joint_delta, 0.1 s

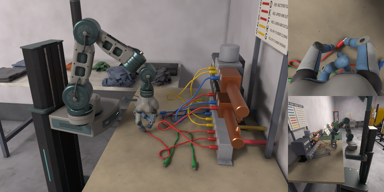R joints 65 -89 7 128 -2 46 -39, 391 -25 35, -3 2 -100, 44 90 0, 17, tips 0 -18 157, 45 0 157, 0 18 157, 23 0 98. Torso joints 555. Base. Camera 758 -962 601, -35 86 -38, 93 36 -2

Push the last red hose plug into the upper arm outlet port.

R501501512510497477495501t500500500i500500500m500500500r500500501 B500500500
